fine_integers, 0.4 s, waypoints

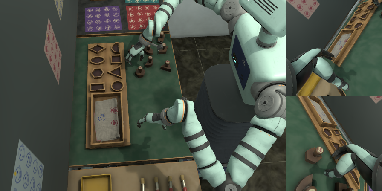R 509 -236 50, 0 0 -100, 94 34 0, 46, tips 13 10 104, 18 68 105, 3 69 105. L 473 173 137, 0 0 -100, -97 26 0, 81, tips 13 10 103, 18 -89 104, 3 -90 106. Base. Camera 581 623 1095, -7 -53 -85, -100 9 3
50874,-23551,5016,-18096,-25680,1,4566,1284,1031,10439,1783,6840,10545,324,6874,10543,47283,17337,13721,-19072,24890,24,8060,1264,1035,10308,1765,-8932,10415,290,-8991,10558,0,0,0

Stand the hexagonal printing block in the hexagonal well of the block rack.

48796,-18816,5206,-18096,-25680,-5,4589,1291,996,10439,1780,6871,10545,327,6890,10538,47271,17318,13732,-19072,24888,19,8000,1265,1066,10381,1757,-8944,10411,296,-9009,10555,6,14,1
